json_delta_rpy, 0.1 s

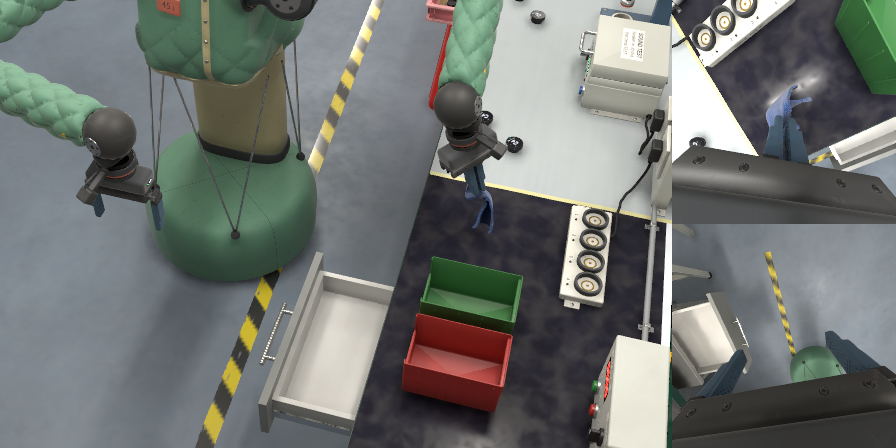R 810 156 929, 0 0 -100, 0 -100 0, 110. L 509 766 886, 0 30 -95, 71 -68 -21, 5. Camera 1787 811 2172, -64 -17 -75, -27 96 1

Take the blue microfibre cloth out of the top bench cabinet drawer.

{"right": {"position": {"x": 0.0, "y": 0.1, "z": 0.0}}, "left": {"position": {"x": -6.7, "y": 12.5, "z": -9.1}, "rotation": {"roll": 1.6, "pitch": -0.2, "yaw": 0.0}, "grip": 0.06}}
